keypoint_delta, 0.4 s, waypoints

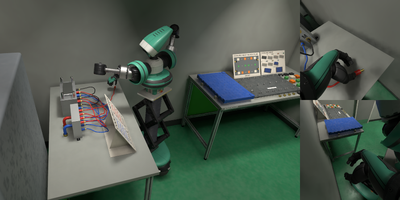R 108 953 2157, 8 87 49, 91 13 -39, 29, tips 15 25 124, 24 69 125, 6 68 125, -10 40 66, -21 39 59. L -289 1186 1998, 13 94 32, 99 -13 -3, 28, tips 15 -25 124, 24 -68 125, 6 -68 125, -10 -40 66, -21 -39 60. Base. Camera 2093, 4 56 83, 100 -8 0

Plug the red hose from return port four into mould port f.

R500500500504501499496500503t500500500i500501500m500500500r500500500l500500500 L535531512451510504459492503t500501500i500500500m500500500r500500500l500500500 B500500500
